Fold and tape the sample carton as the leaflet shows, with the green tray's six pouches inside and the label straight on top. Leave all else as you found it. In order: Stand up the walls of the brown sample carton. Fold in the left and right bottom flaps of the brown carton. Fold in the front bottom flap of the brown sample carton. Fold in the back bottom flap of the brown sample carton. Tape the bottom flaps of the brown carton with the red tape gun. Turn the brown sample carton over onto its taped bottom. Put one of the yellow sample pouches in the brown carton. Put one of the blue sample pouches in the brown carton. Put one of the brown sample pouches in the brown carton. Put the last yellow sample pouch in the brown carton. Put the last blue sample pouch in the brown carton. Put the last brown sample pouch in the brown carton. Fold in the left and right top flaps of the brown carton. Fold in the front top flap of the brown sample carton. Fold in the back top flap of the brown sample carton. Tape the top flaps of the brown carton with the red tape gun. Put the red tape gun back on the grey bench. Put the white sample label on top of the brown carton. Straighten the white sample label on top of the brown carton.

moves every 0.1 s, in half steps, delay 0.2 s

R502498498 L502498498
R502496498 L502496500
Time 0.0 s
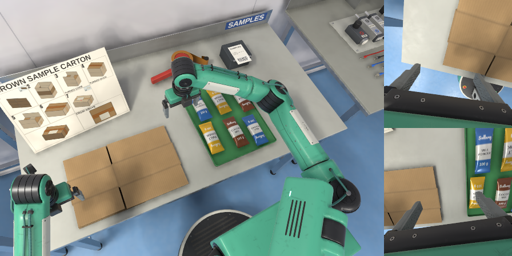C562 R505716378500600500588500547110e590700386 L413727291500600500588500547110e423711207

R502490498e498492500 L502488500e498496504
R504482500e498484500 L504480498e500486502
R504474500e498476500 L504472498e498474502
R504466498e496470498 L504466498e500470504
R502458498e496462498 L502458498e500466504
R502452498e496454498 L502454500e500458504
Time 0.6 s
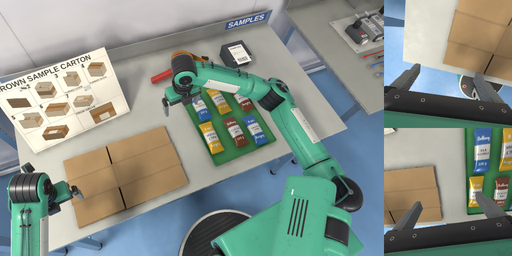C562 R505713378500600500588500547110e590697386 L413724291500600500589500547110e423707207

R504448498e496452498 L502446500e498458508
R504448500e496456498 L504448500e498462510
R502452500e496458498 L504452498e498462506
R502462498e496464498 L502462498e500466504
R504466498e498468500 L502464498e500470504
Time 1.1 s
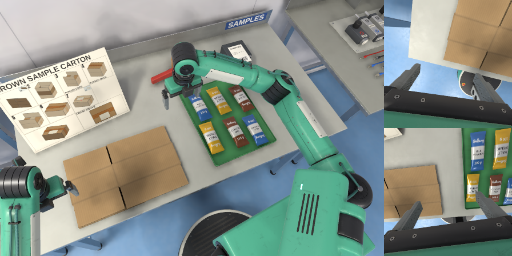C562 R505699378500600500588500547110e589682386 L413710291500600500588500547110e423694208

R504458498e498460500 L502458498e500462504
R504454500e498456500 L504452498e500456504
R502454498e496456498 L504452498e500458504
R502458498e498458498 L502458500e500462504
R502458500e498458500 L502456500e498462506
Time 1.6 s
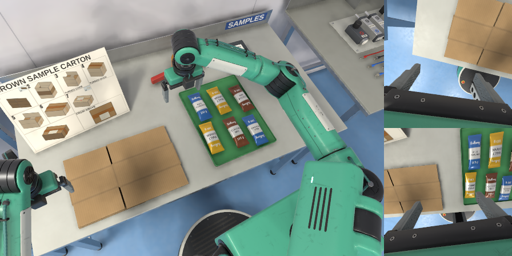C562 R505688378500600500588500547110e589671386 L413698291500600500588500547110e423683208

R504458500e498462498 L504456500e500462506
R504458498e496464498 L504458498e500464504
R504456498e496458498 L502456498e500462504
R502462498e498462498 L502462498e500464504
R502464500e498464500 L504462498e500468506
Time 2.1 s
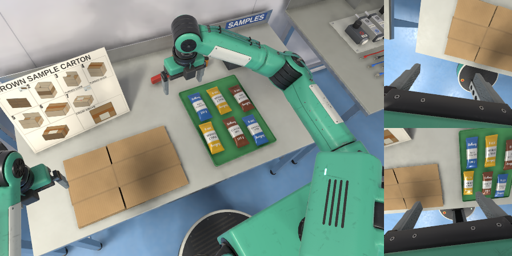C562 R505676378500600500588500547110e589660386 L413687291500600500588500547110e423672208

R502458500e496460500 L504458500e500464506
R504454498e498458500 L504456500e500460506
R504452498e498456498 L504452498e500458504
R504454498e498458498 L502452498e500458506
R504458498e496460498 L502454498e500460506
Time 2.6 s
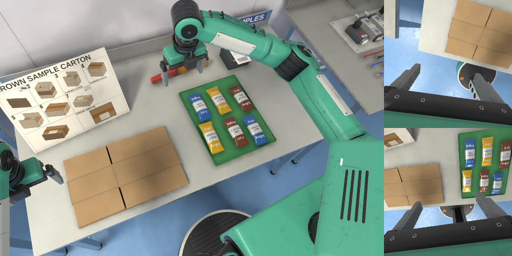C562 R505667378500600500588500547110e589651386 L412678291500600500588500547110e423663208

R504458498e496458498 L504456498e500460506
R504456498e496458498 L504456498e500460506
R504456498e496458498 L504458498e500462504
R504458498e496460498 L504458498e500464504
R502456500e496458498 L502456500e498462506
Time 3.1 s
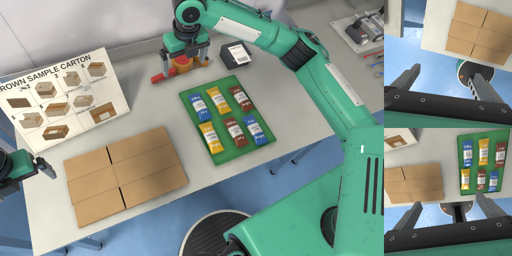C562 R505655378500600500588500547110e589639386 L412665291500600500588500547110e423651208

R502460500e496462498 L502460500e498466506
R504468498e498470500 L504466498e500472506
R504472498e500470500 L504470498e500468500
R504476498e500474500 L504476498e500468500
R504484498e498484500 L504484498e500482502
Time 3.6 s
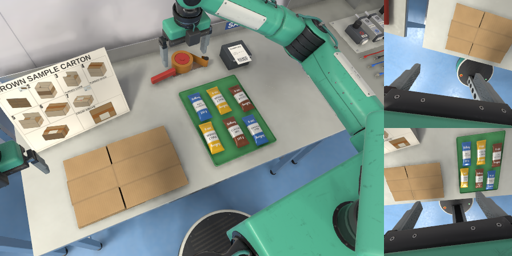C562 R505645378500600500588500547110e589629386 L412655291500600500588500547110e423641208

L504492500
hold
hold
hold
hold
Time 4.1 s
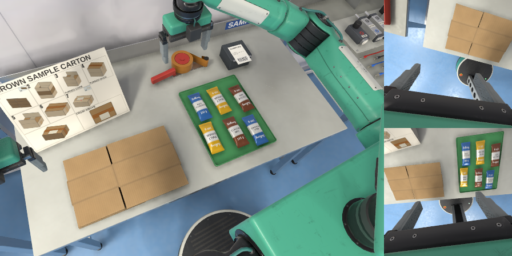C562 R505642378500600500588500547110e590625386 L412652291500600500588500547110e423636207

B499501501
B495505510
B488513526
L498498490 B480522543
B473528555
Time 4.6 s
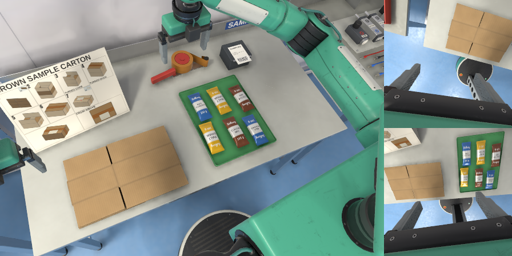C562 R502642376500600500587500549110e583625383 L412652286500600499587500549110e424636197

B471531560
B473529556
B477524547
B484516532
B493507515
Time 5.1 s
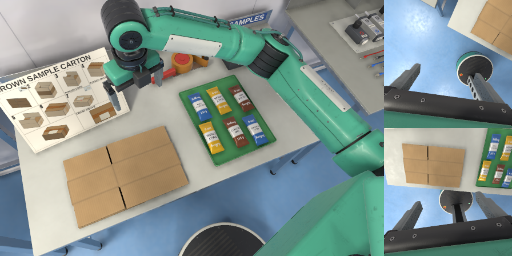C562 R471641334500600501576499565110e551625361 L401653228501600501576499565110e432636147

hold
hold
hold
hold
hold
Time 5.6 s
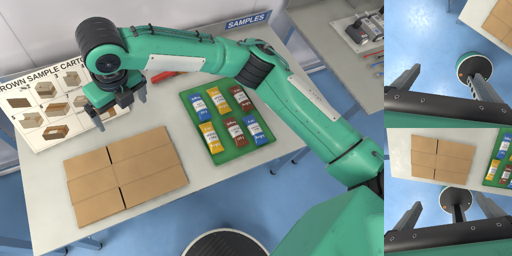C562 R468642329500600500573500568110e547625358 L402652220500600500573500568110e433636141

hold
hold
hold
hold
R514520505496498502497e519498515 L501516524504512498497
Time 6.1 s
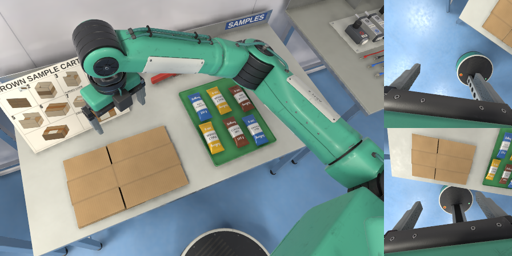C562 R468641328500600500573500568110e547625358 L401652219500600500573500568110e433636141

R526544509490494502491e541500530 L496534550508526494491
R535562524488490501500e556504539 L493546570508536492500e474530553
R539570530486484501493e560504539 L490550582510538492493e473528559
R543578528488480501500e562504537 L492552590512540495500e475532563
R545586524490476502494e557526531 L496560592512544495494
